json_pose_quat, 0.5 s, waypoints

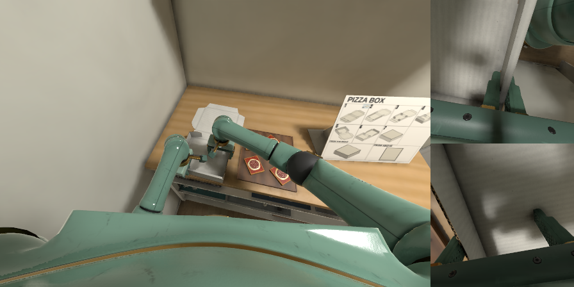R 443 -2 893, 1 2 -100, 19 98 3, 95. L 342 145 898, 1 0 -100, -98 21 -1, 9. Base. Camera 96 3 1512, 55 3 -83, 5 -100 0
{"right": {"position": [0.443, -0.002, 0.893], "rotation": [0.004, 0.098, 0.995, 0.012], "gripper": 0.095}, "left": {"position": [0.342, 0.145, 0.898], "rotation": [0.002, -0.629, 0.777, -0.004], "gripper": 0.009}, "base": [0.000, 0.000, 0.000]}

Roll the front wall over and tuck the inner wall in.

{"right": {"position": [0.441, -0.004, 0.887], "rotation": [-0.001, 0.098, 0.995, 0.000]}, "left": {"position": [0.342, 0.147, 0.896], "rotation": [0.006, -0.632, 0.775, -0.010], "gripper": 0.024}}
